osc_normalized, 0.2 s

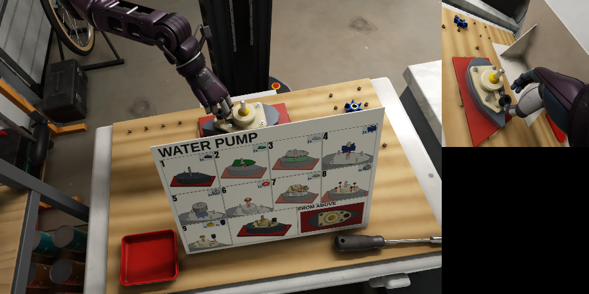R 432 -263 144, 0 0 -100, 93 36 0, 33, tips 13 17 104, 20 62 105, 5 63 105, -9 34 55, -18 32 50. Base. Camera 846 -351 737, -46 8 -88, 37 92 -11

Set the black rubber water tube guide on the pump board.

[0.004, -0.002, -0.105, 0.000, 0.000, 0.000, 0.13, -0.006, -0.082, 0.019, 0.000, 0.049, 0.006, 0.000, 0.039, 0.012, 0.000, 0.000, 0.013, 0.000, 0.000, 0.006, 0.000, 0.000, 0.000]
